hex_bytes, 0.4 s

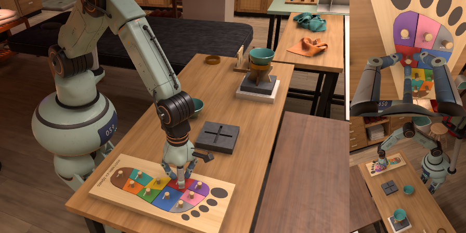R -28 677 633, 0 100 1, -83 0 -55, 28, tips 0 -22 147, 19 11 147, -19 11 146. Base. Camera 1570, -4 58 81, 100 7 0

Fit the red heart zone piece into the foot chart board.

7EF8035D9800800800C138007B180B84E8287FF7C2827801800800800
